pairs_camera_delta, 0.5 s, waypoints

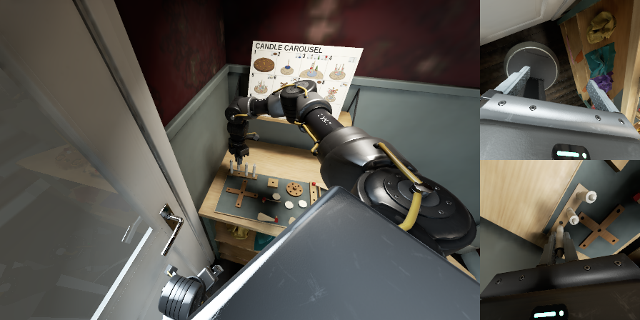R -7 5 860, 0 69 73, 53 62 -58, 14. L -111 409 564, 9 49 87, 72 -64 28, 110. Base. Head -38 47. Camera 750, 0 -69 -73

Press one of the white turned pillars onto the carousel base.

R: position x=+31 y=-55 z=-77 rotation rx=+0.1 ry=+0.0 rz=+0.1 grip=-14 | L: position x=+0 y=+0 z=+0 | base forward=+0 left=+0 turn_left=+0.0
